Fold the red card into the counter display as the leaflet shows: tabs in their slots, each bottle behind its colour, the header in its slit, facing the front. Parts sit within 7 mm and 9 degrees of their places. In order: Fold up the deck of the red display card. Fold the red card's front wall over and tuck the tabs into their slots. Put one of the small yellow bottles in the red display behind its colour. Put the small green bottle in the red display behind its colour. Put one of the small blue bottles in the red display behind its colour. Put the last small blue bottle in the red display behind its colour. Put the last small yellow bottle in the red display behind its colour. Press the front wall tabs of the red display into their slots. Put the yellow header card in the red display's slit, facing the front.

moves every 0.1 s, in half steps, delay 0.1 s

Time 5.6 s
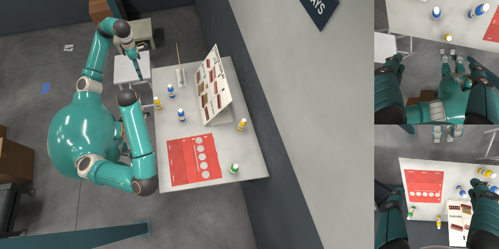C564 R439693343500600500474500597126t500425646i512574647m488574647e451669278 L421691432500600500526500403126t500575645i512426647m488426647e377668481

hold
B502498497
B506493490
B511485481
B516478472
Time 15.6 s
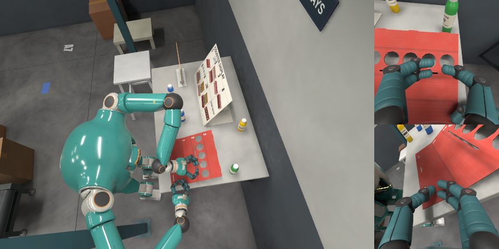C564 R469771294490548587591539489002t500489645i512509647m488508646e429713193 L495756312571570511515500401016t500518630i512487630m488484631e471682371

Rm500531506 L569492502494500537500t500502499i500495500m500497499
Rm500531506 L585488502495500539500t500508499i500490500m500491499
Rm500532506 L587488499493500541500t500501500i500498500m500499500
L589488501493502541500t500510501i500490500m500490500
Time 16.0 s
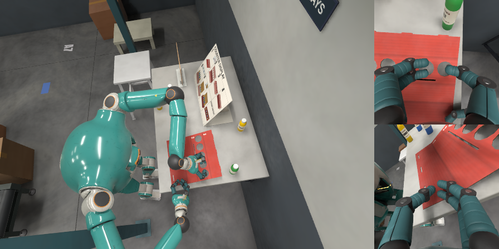C564 R469771294490549587591539489002t500489645i512509647m488508646e429713193 L509754312548587509516501401031t500525629i512477631m488476631e473684379

L587488501493502539500t500502500i500498500m500498500
Rm500533506 L579490500494500535500t500507502i500490503m500490504
L567492502495500529500t500508508i500485514m500485515
L549494502496502521500t500518515i500480515
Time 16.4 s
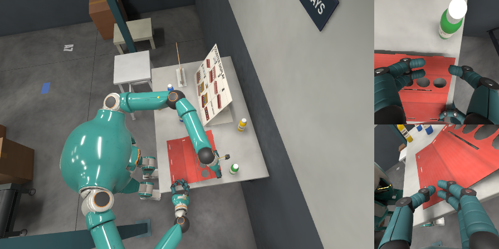C564 R469771294490549587591539489002t500489645i512509647m488508646e429713193 L525752312522598504516500401045t500531631i512470633m488469633e473691371

L532498502497500512500i500486511m500491509
Rm500534506 L516500502498500504500m500493503
L508500501
L504500502m500496501
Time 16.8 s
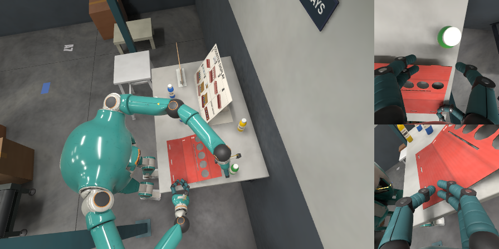C564 R469771294490548587591539489002t500489645i512509647m488508646e429713193 L530752312513599502515500401078t500548646i512452646m488454646e473693367

Lt500501500
Lt500501500
Rm500534505 Lt500504501i500497501m500497501
Lt500512502i500489502m500489502
Rm500535505 Lt500517502i500482502m500482502
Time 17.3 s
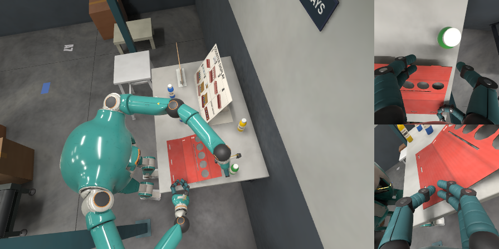C564 R469771294490548587591539489003t500489645i512509647m488509646e429713193 L530751312514599502515500401083t500551646i512450647m488450647e473693367

Lt500520500i500482500m500482500
Rm500535506 Lt500513499i500484498m500485498
Lt500510498
Lm500495499
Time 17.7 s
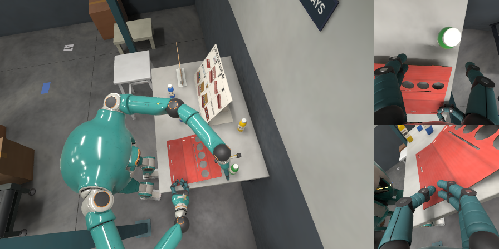C564 R469771295490548587591539489003t500489645i512509647m488509646e429713193 L530751312514599502515500401125t500571647i512429647m488430647e473693367

Lt500503499
Rm500535507 L504504500t500497500i500504500m500504500
L505514495t500488500i500512500m500512500
L509528491t500488500i500512500m500512500
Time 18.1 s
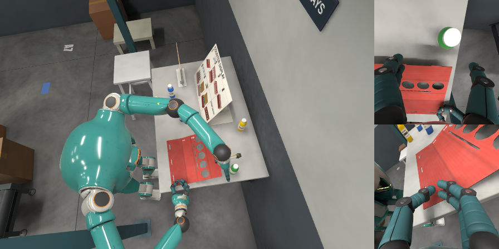C564 R469771294490548587591539489003t500489645i512509647m488509646e429713193 L531752312514599502515500401126t500573646i512429647m488429647e473693366

L511536489t500490500i500510500m500510500
L511536489m500504500
L511536489t500501500m500502500
L511536491t500501500
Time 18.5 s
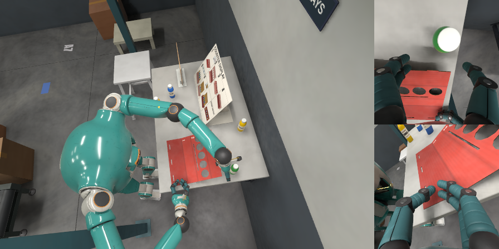C564 R469771294490548587591539489003t500489645i512509647m488509646e429712193 L532759310514599502515500401104t500561646i512441647m488440647e472698361

L505536493t500499499
L498534496t500498500i500503500m500502500
L488504497i500500499m500501500
L475464497t500499500i500499500
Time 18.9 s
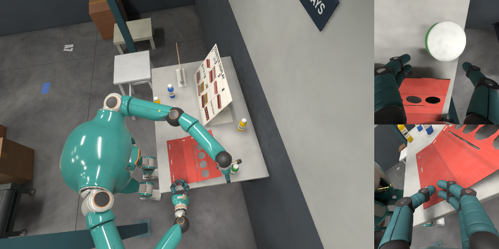C564 R469771294490548587591539489003t500489645i512509647m488509647e429713193 L532766308514599502515500401102t500561646i512442647m488441647e472701361

L465434496499500504500i500499500m500499500
L455424495499500508500
L442424491499500510500
L434426488497496512500
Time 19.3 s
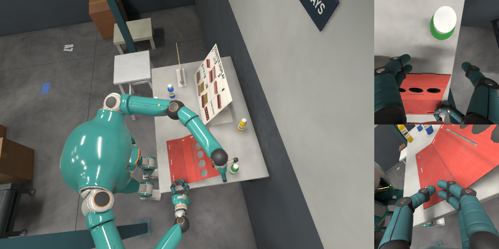C564 R469771294489548587591539489003t500489645i512509647m488509646e429712193 L524751308512599502514500401102t500560646i512441647m488441647e473690367

L434434488497478512500
L439442491497460510500m500501500
L437452494495450511500
L431462494495446511500
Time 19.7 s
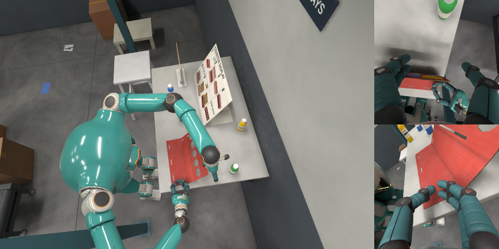C564 R469771294490548587591539489003t500489645i512509647m488509647e429713193 L510736306504600501533500406103t500560646i512441647m488439646e471682371

L427474497497446506500m500502500e493464527
L425482497498446502500m500502500
L430490503500446502500m500502500
L438500506500446502500
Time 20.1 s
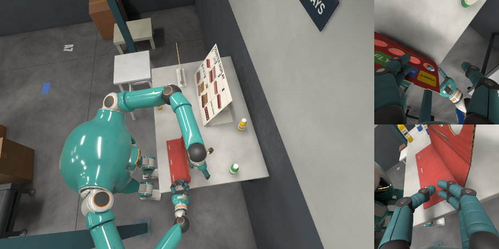C564 R469770294490548587591539489003t500489645i512509647m488509647e429712193 L493731305501600500567499426102t500560646i512441647m488441646e470675377

L445508509500446502500
L445516511500448502500
L445526515500448502500
L447534514500446502500m500499501
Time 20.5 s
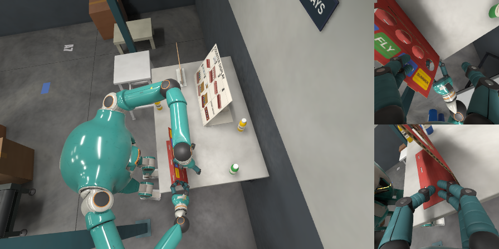C564 R469770294490548587591539489003t500489645i512508646m488510647e429712193 L480733308501600500590499457101t500560646i512441647m488443646e469672382

L452540516500446502500m500498501
Ri500503501 L456546517500448500500m500497500
Rm500534506 L460554519500448500500m500497500
Ri500504501 L464558519500450500500m500497500e501504508
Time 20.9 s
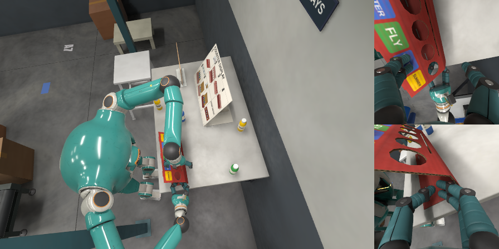C564 R469770294490548587591539489002t500489645i512507646m488510647e429712193 L469742311501600500600499495101t500560646i512441647m488442647e469672385

L471560510500468498500m500497500e501504496
Ri500505501 L480560500501488494500
L488550497502498486500m500498499
Ri500505501 L494536499502500482500
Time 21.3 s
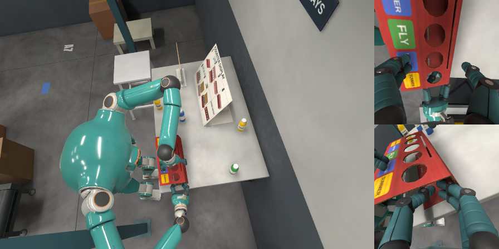C564 R469770294490548587591539489002t500489645i512508646m488510647e429713193 L463754313504600501599496515102t500560646i512441647m488441647e469673383

Ri500506501m500533505 L500524500502500484500
Ri500506502 L506520501503500490500
R502520500t500498501 L510522501i500499500m500501500
Rt500497501m500534506 L512524503500500500500t500497499i500504500m500504500
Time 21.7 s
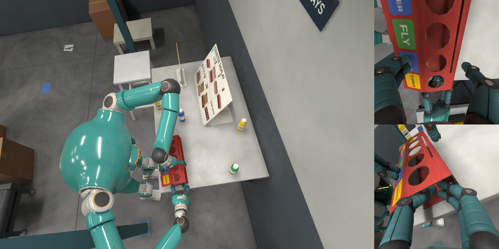C564 R469771294490548587592538490000t500492645i512509646m488509647e429713193 L463759313514599502598486515102t500560646i512441646m488439646e469673380

L514522502498500504500t500495500i500506501m500506501
Rt500495501 L514518502i500507501m500506501
Rt500495502 L512516503502500496500t500497500i500507501m500506500
Rt500494502m500535506 L510514503503500488500i500502501m500501500
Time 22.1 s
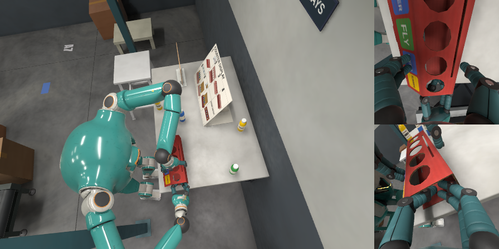C564 R469771294490547588592538490000t500493644i512510647m488509646e429713193 L464762313511599501598489515096t500556646i512442646m488442646e470676380

Rt500493502i500503501
Rt500493502 L508506501501500494500t500499500
Rt500493502 Lt500498500
Rt500493502 L510504503t500498500i500502501
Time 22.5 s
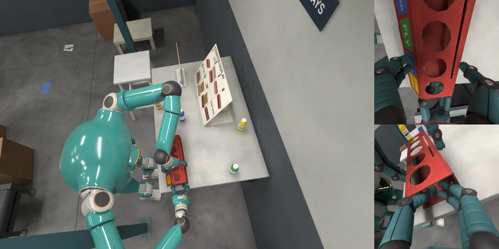C564 R469771294489547588592539490001t500491645i512511647m488509646e429713193 L465763313515599502598485515096t500554645i512441646m488441646e470675379

Rt500493502i500502501 Lt500498500
Rm500536506 Li500502501
Rt500493501i500502500 Li500502501m500502501
L508504501t500503500i500503501m500504501
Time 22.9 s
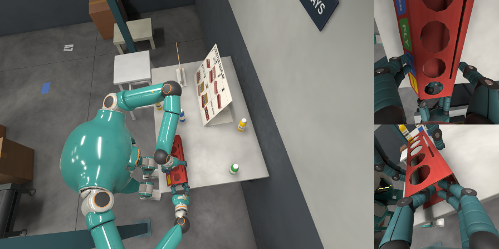C564 R469771294489547588592539490003t500490646i512511647m488509646e429713193 L465763313515599502598485515095t500552645i512440646m488440646e470675379

Lt500498500i500507501m500507501
Ri500502500
hold
Lt500498501
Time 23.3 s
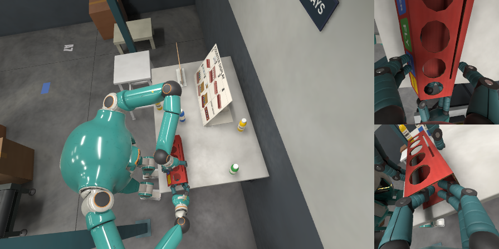C564 R469771294489547588592539490005t500488646i512510646m488509647e429713193 L465763313515599502598485515093t500552645i512442646m488442646e470675379

Rt500496501i500501501
Rt500502499i500499500m500508503
Rt500507497i500495498m500498499
Rt500511496i500493497m500494498 Lm500505501
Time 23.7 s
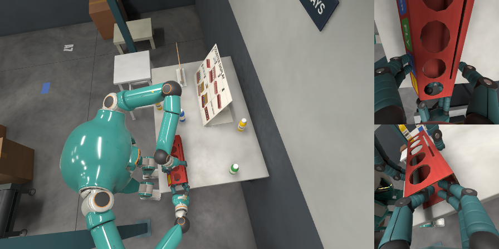C564 R470771294489547588592539490003t500489645i512510647m488508646e429713193 L465763313516599502598484515092t500552646i512442646m488443646e470676379

Rt500508497m500496498 Lt500497500i500504501
Rt500504499i500497499m500500501 Lt500494500i500505501m500506501
Rt500495502i500504502m500508503 Lt500493500i500506501
Rt500494503m500510504 Lt500492500i500507501m500507501
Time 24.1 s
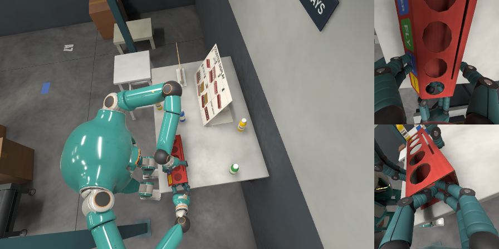C564 R470772295490548587592539489000t500494643i512505644m488502643e429713193 L466763314516599502598484515093t500553646i512443647m488443646e470675379

Rt500494503i500504502m500511505 Lt500491500i500508501m500508501
Rt500495502m500513505 Lt500491500i500509501m500509501
Rt500496501m500514505 Lt500490500i500509501m500510501
Rm500515506
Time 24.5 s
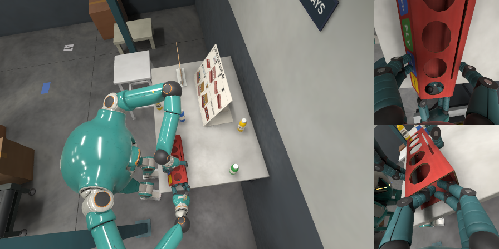C564 R470771295490548587591539489000t500489646i512509647m488503644e429713193 L466763314516599502598484515091t500552646i512443647m488444646e470676379

Rm500517506
Rm500518506
Rt500499500m500519506
Rm500520507 Lt500491500i500509501m500510501
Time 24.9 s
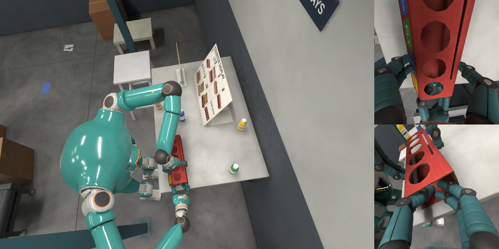C564 R470771295490548587591539489001t500488646i512509647m488503644e429713193 L466763314516599502598484515089t500550646i512444647m488444647e470676379

Rm500522507
Rt500499500m500523507
Rm500524507
Rm500525507
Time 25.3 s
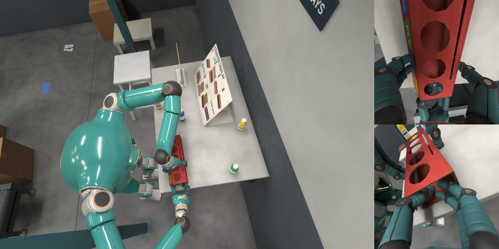C564 R470771294489548587591539489001t500489646i512509647m488504644e429713193 L466763314516599502598484515088t500550646i512445647m488445647e470676379

Rt500499500m500526507
Rm500527508
Rm500527508
Rt500499501m500528508
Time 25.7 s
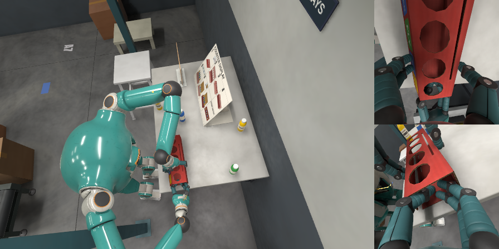C564 R469771294489548587591539489001t500489645i512509647m488505645e429713193 L466763314516599502598484515087t500550646i512445647m488446647e470676379

Rm500529508
Rm500530507
Rm500531507
Lt500485499i500513500m500513500
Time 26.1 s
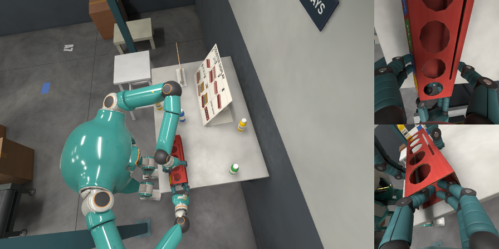C564 R469771294489548587591539489001t500489646i512509647m488506645e429713193 L466763314516599502598484515087t500549646i512445647m488446647e470676379

R500520498m500532507 Lt500484499i500514500m500514500
R502522498m500533507 L504502501500498500500t500484499i500514500m500515500
Rt500500499 Lt500484499i500513500m500514500
Rm500535507
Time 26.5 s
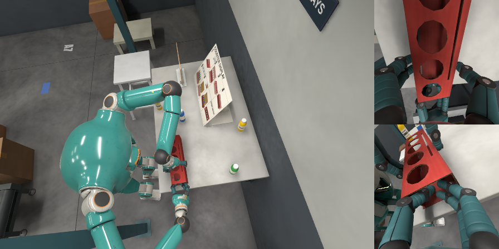C564 R469771294489548587591539489001t500489646i512509647m488506645e429713193 L466763314516599502597484515075t500544646i512452647m488452647e470676379

Ri500501500 Lt500491499i500507499m500508499
Rm500536507 Lt500496500i500503500m500504500
Rm500537507 L502502500500500500500t500499500i500501500m500502500
Rt500499501i500503501m500538508 Lt500501500i500499500m500499500
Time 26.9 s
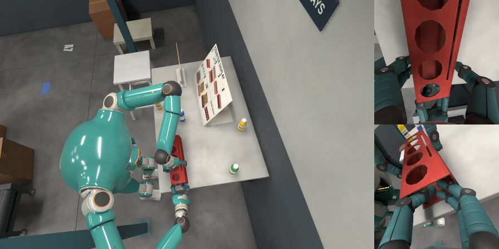C564 R469771294489548587591540489000t500490645i512508646m488506645e429713193 L466763314517599503597483515075t500544646i512452647m488452647e470675379

L502502500t500501500i500499500
Rm500539508 Lt500501500i500499500
Ri500500499m500540507 Lm500501500
Ri500499500m500541507 Lt500499500
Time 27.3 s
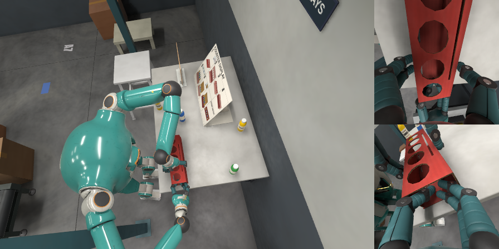C564 R469771294489548587591539489002t500489646i512510647m488506646e429713193 L466763314516599502597483515082t500548646i512449647m488449646e470676379

Lt500499500
Rm500542506 Li500501500m500502500
Lt500499500
Rm500543506 Lt500499500
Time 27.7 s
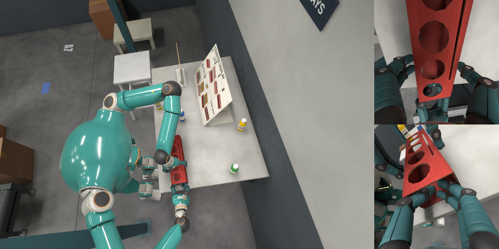C564 R469771294489548587591539490001t500489646i512510647m488506646e429713193 L466763314516599502597484515083t500549646i512448647m488449646e470676379

Lt500497500i500502500m500503500
Rt500499500m500543506 Lt500495500i500504500m500504500
Rm500544506 Lt500493500m500505500
L504502500502500496500
Rm500545506 L504504500501500492500t500495500
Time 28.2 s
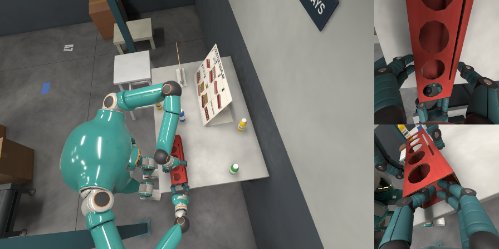C564 R469771294489548587591539490001t500490645i512509647m488507646e429713193 L466763314517599503597483515082t500548646i512448647m488449646e470675379

R502522498506500499500 L504506500501500492500t500497500i500503500m500504501
R503524496514500498500e488540497 L506506501501500492500t500499500m500503501
R503524496516500498500m500545506e484552498 L506506501501500492500i500502500
R503524496516500498500e482556500 L508506501501500492500t500499500m500503500
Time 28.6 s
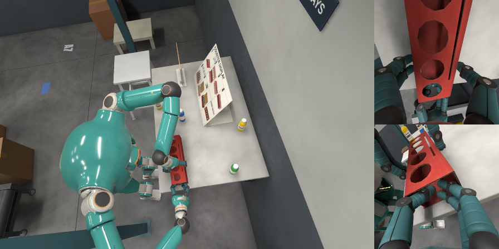C564 R469771294489542590592539493002t500489645i512509647m488507646e427718192 L466764314523597503596477515082t500548646i512448646m488448646e470675377

R504524498510500501500m500545505e488542501 L508506501501500492500t500499500i500501500
Rm500545505 L506508499503500492500m500503500
L504508501503498490500t500498500i500503501
L506508501501500490500t500496500i500504501m500505501
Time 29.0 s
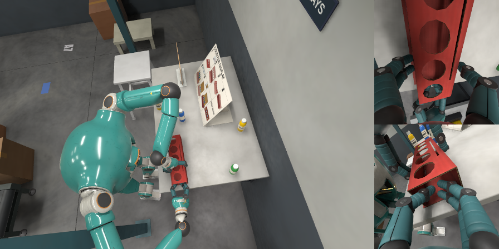C564 R469771294489536593592538497003t500489645i512509647m488509646e425722192 L467764314528596504595472515085t500549646i512447646m488447646e469674375

L506508501501500490500t500493500i500506501m500506501e494490483
L506508501503500490500t500492500i500507501m500508501e493492477
R506524499 L508510501503500490500i500508501
Rt500500501 L508510501503500490500
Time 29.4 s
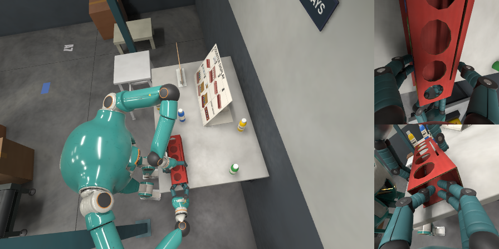C564 R469771294489536593592538497003t500489645i512509647m488509647e425722192 L467765314534594505593466514084t500548646i512447646m488447646e468673372

Rt500500501m500545504 L506510501503500490500m500508501
L506510501503500490500
Rt500499500 L506508501501500490500
L508508501501498490500
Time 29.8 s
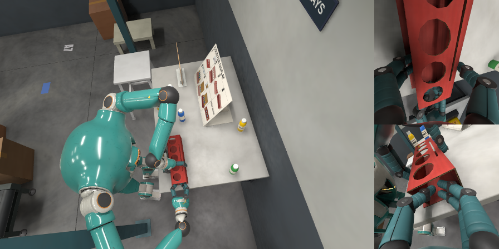C564 R469771294488536593592538497002t500490646i512509647m488509647e425722192 L467766314540592506591460514081t500547646i512448647m488448646e468672369

L508508501501498492500t500496500m500506501
L508508501501500496500t500497500i500504500m500505501
Rt500499500m500543505 L508506501t500498500i500503500
Lm500505500
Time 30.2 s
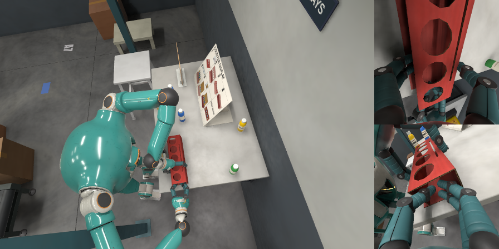C564 R469771294489536593592538497003t500490645i512509647m488510647e425722192 L467766314543590506589457514083t500548646i512448646m488448646e468673367

Lm500505500
Rm500542505 Lt500497500
R506524499t500498500 Lt500498500i500503501m500504501
R508514499 Lt500499500i500501500m500501500
R511502495e494510499 L506502501t500501500i500499500m500499500
R514498482492504501500m500540504e487502495 L506496501t500502500i500498500m500498500
R512498470484504502500m500533502e487484492 L502486500t500503500i500496500m500497500
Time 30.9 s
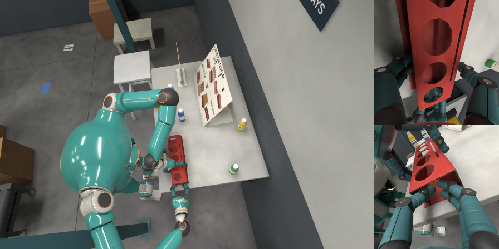C564 R469769293489536593592539496009t500489645i512509647m488521650e424722192 L468766314543590507589456514085t500549646i512447646m488447646e467672367

R512476462480504504500t500501500m500524501e489460489 L500454498t500504500i500495500m500496500
R514450464480502502500t500498500i500503499m500519499e495440491 L500422500t500504500i500498500m500498500
R530440484477490491500i500503500m500499499e523450505 L499404512498506502500t500505500
R549450506469474480500t500495500i500506500m500496499 L493406529497514508500t500497500i500504501m500505501
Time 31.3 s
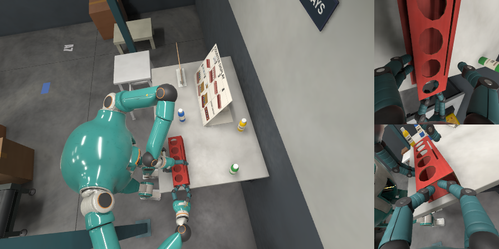C564 R473762286490549587592538490023t500488645i512510646m488545652e424712191 L468754314543590506589456513092t500553646i512443646m488444646e464663374

R565464522464466472500t500499499i500502499m500520496 L489416546494524513500t500495500i500512501m500513501
R572474529464462468500t500493500i500508500m500516495 L485430562492530517500t500492500i500512500m500513500
R573478533464460466500m500506495 L479450579492534519500t500492500i500511500m500510500e470498649
R571478534461460464500t500490501i500510501m500497498 L475468592492536519500i500504500e459514656
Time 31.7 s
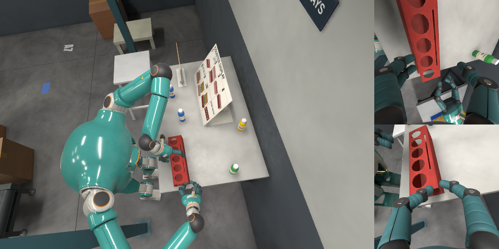C564 R486755290483572568598516508035t500483645i512516646m488555648e444711203 L465736325534594494594466498077t500548646i512453647m488455647e458658402

R568478532461460464500i500506500m500490499 L472484600492536519500t500506500i500501500m500501500e445530658
R570478532464460466500t500492500i500508500m500480500 L473496606493536521500t500502500i500504500m500505500
R568480532464460466500 L473502606493534521500t500499500i500502500m500501500
R568480532461460464500t500493500i500508500m500486500 L473500606490534519500
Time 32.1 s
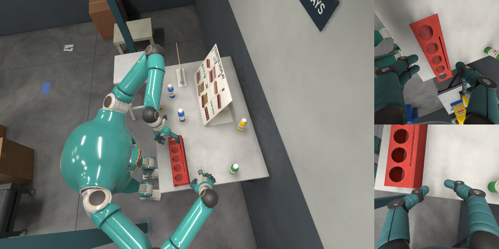C564 R502750296487591540593497536042t500474646i512525647m488541647e460704221 L458733347517597481594479474073t500549646i512457647m488459647e443667435

R568480532461460464500i500505500 L472500604490536519500t500499500i500501500
R568480532464460466500t500495500i500505500m500498500e537460586 L472502602492536519500t500497500i500504500m500502500
R568482532464460466500t500495500i500505500m500502500e528462583 L474502602492536519500t500499500i500501500m500501500
R568482530463460464500t500497500i500503500m500502500e522466580 L474502602492536519500t500495500i500503500m500503500
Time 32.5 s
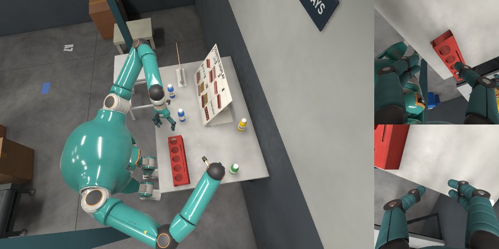C564 R517746303504599512576489564047t500468646i512531647m488532647e469696241 L452733369497596472587489452068t500545646i512460647m488459647e419678455

R568482530463460464500t500494500i500507500m500506500e515470575 L472502604492536519500t500499500i500498500m500498500
R568484530464460466500t500497500i500503500m500503500e511474571 L472504604492536519500m500498500
R564486528466462468500t500492500i500508500m500508500 L472502604492538519500
R560486527470466469500 L472502604492538519500
